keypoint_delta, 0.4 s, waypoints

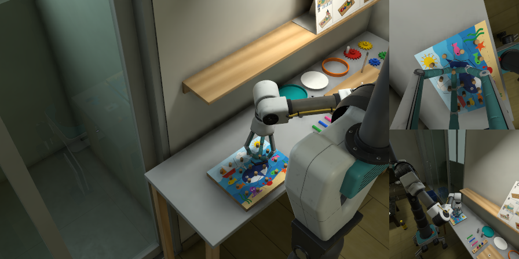R 187 1220 996, 0 100 0, -26 0 -97, 7, tips 0 -12 199, 8 4 199, -8 4 199. Base. Camera 1262, -3 73 68, 100 4 0

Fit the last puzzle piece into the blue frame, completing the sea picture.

R500509500497500492501500505t500509497i488492495m512492495 B500500500
